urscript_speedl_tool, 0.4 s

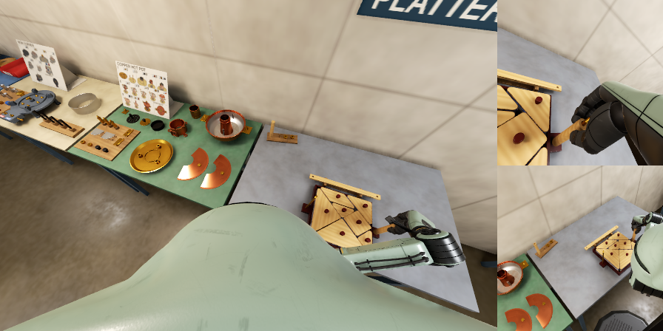R 590 701 149, 4 100 3, 79 -5 61, 11, tips 20 38 148, 31 69 150, 8 68 149, -14 52 67. Base. Camera 1657, 0 84 54, 100 0 0

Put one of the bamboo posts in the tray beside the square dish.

speedl(in_tool([0.000, 0.000, 0.000, 0.00, 0.00, 0.00]), a=5)
rq_move(225)
set_thumb([-0.005, -0.019, 0.004])
set_index([0.005, 0.021, 0.007])
set_middle([0.000, 0.008, 0.003])
set_ring([0.000, 0.000, 0.000])
set_base([0.000, 0.000, 0.000])
